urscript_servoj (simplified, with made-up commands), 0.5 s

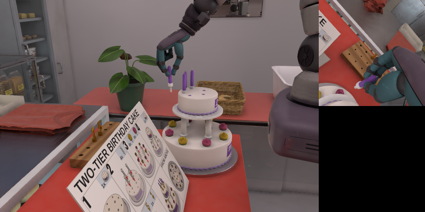R joints 51 19 29 113 39 35 -86, 487 -90 325, 1 0 -100, 85 52 1, 2, tips 15 37 123, 24 55 125, 6 53 125, -10 43 56, -22 42 51. Torso joints 866. Base. Camera 107 727 539, 43 -83 -35, -89 -45 -2
servoj([0.8911, 0.3376, 0.5139, 1.9648, 0.6835, 0.6037, -1.5011])
rq_move(250)
set_thumb([0.015, 0.037, 0.123])
set_index([0.024, 0.055, 0.125])
set_middle([0.006, 0.053, 0.125])
set_ring([-0.010, 0.043, 0.056])
set_little([-0.022, 0.042, 0.051])
set_torso([0.866])
set_base([0.000, 0.000, 0.0000])

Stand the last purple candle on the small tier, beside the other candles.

servoj([1.0695, 0.2540, 0.5199, 2.0764, 0.7571, 0.7229, -1.7310])
rq_move(255)
set_thumb([0.016, 0.049, 0.119])
set_index([0.022, 0.047, 0.122])
set_middle([0.005, 0.048, 0.122])
set_ring([-0.011, 0.043, 0.055])
